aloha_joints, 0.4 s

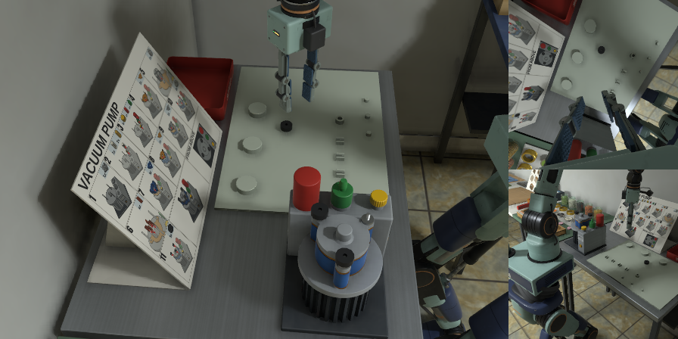R joints -7 23 -34 102 15 60 28, 467 -162 215, -1 1 -100, -87 -49 0, 41. Torso joints 350. Base. Camera 602 641 873, -4 -68 -73, -100 9 -2
[-0.115, 0.399, -0.590, 1.787, 0.255, 1.041, 0.483, 0.30, 0.350, 0.000, 0.000, 0.000]

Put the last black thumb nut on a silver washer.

[0.053, 0.479, -0.515, 1.763, 0.280, 0.976, 0.099, 0.29, 0.350, 0.000, 0.000, 0.000]
